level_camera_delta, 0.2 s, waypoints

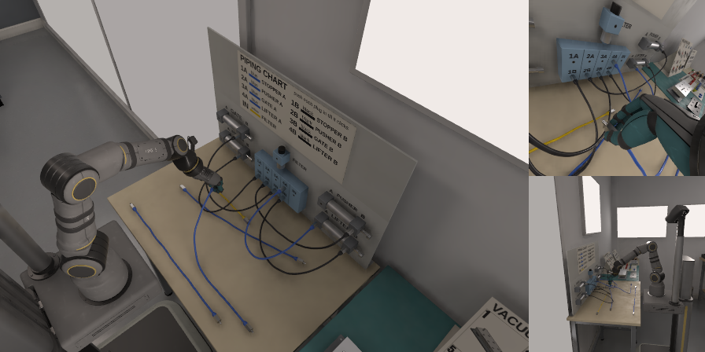R -162 911 747, -6 96 28, 91 17 -39, 8, tips 13 30 104, 17 50 106, 3 50 105. Base. Camera 1058, 0 75 66, 100 -1 0

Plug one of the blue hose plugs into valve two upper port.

R548495499504521502492t503524489i500484494m500491495 B500500500
